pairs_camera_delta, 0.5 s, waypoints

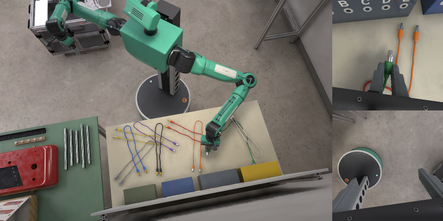R -610 -394 1411, 3 34 94, -85 -49 21, 110. L 270 255 1424, -2 71 70, -99 -10 7, 13. Base. Camera 1546, -3 -35 -94

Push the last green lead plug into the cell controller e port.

R: position x=+0 y=+0 z=+0 rotation rx=-0.1 ry=+0.0 rz=+0.0 | L: position x=-46 y=+81 z=-2 rotation rx=-0.8 ry=-6.4 rz=-15.7 grip=-13 | base forward=+0 left=+0 turn_left=+0.0
